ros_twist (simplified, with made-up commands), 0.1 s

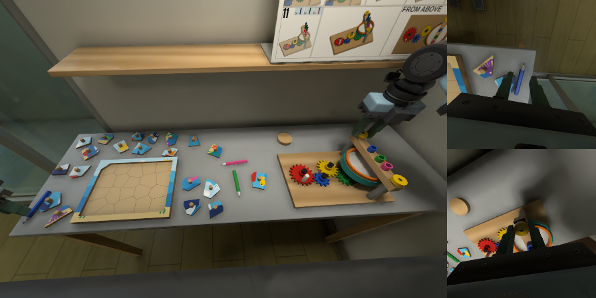R 531 -445 886, 1 1 -100, -16 -99 -1, 29. L 375 535 808, 0 0 -100, 15 99 0, 35. Base. Head -3 52. Camera 210 -4 1237, 62 -3 -78, -5 -100 0

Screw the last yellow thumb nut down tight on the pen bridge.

right_twist: {linear: {x: -0.001, y: -0.004, z: 0.000}, angular: {x: 0.02, y: 0.04, z: -1.77}}
right_gripper: {position: 0.000}
left_twist: {linear: {x: 0.000, y: 0.000, z: 0.000}, angular: {x: 0.00, y: 0.00, z: 0.00}}
left_gripper: {position: 0.035}
cmd_vel: {linear: {x: 0.000, y: 0.000}, angular: {z: 0.00}}
head: {pan: 0.00, tilt: 0.00}
